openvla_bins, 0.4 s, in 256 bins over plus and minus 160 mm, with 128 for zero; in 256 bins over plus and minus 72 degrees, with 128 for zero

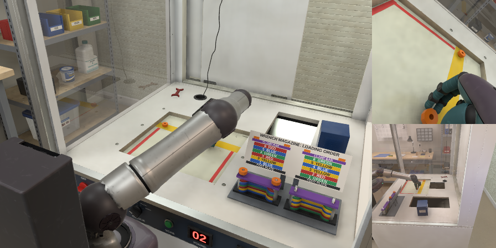R 87 72 1287, -1 87 48, -84 -27 46, 22, tips 15 26 125, 24 62 126, 6 63 126, -10 40 66, -22 39 59. Base. Camera 693, 1 -87 -49

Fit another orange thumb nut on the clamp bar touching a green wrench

128 110 118 128 128 128 12 129 139 126 127 126 127 128 122 126 128 128 126 129 128 126 128 128 128
